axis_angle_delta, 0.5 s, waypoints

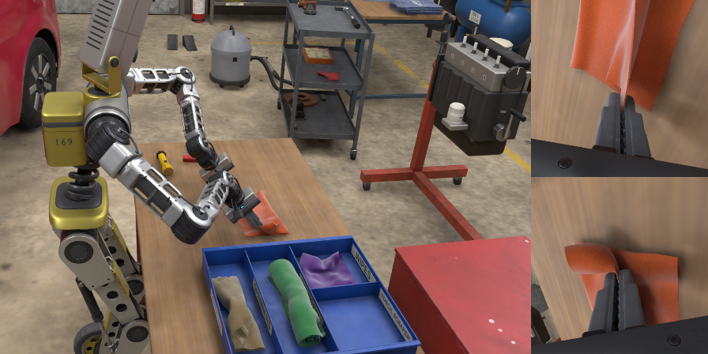R 498 -118 37, 61 3 -79, -78 -13 -61, 2. L 459 112 40, 61 1 -79, -79 -7 -61, 2. Base. Camera 67 -1705 1130, 24 84 -49, 97 -23 7

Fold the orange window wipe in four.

right position: -0.2 0.1 -0.5; rotation: -0.64 -0.76 -0.09 0.2; gripper: 0.0
left position: -0.2 0.2 -0.6; rotation: -0.38 -0.92 0.06 0.5; gripper: 0.2
base: 0.0 0.0 0.0
